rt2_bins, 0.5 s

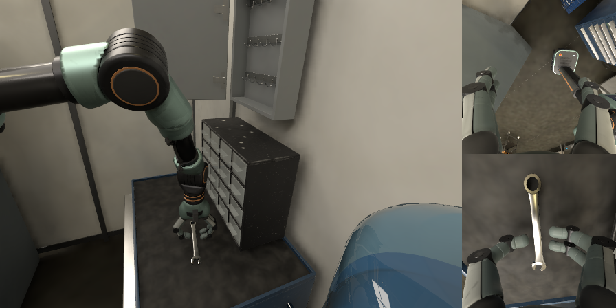R 406 -501 14, 0 -1 -100, 56 -83 1, 28, tips 0 -23 130, 12 22 131, -12 22 131. L 326 498 549, 0 0 -100, 0 -100 0, 126, tips 0 75 145, 12 -74 147, -12 -74 147. Camera -43 -774 547, 85 32 -42, 37 -93 5

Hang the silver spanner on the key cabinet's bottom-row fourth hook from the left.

0 129 130 128 129 129 128 199 128 128 128 128 128 128 128 128 128 127 128 128 128 128 128 0 128 128 128 128 128 128 128 128 128
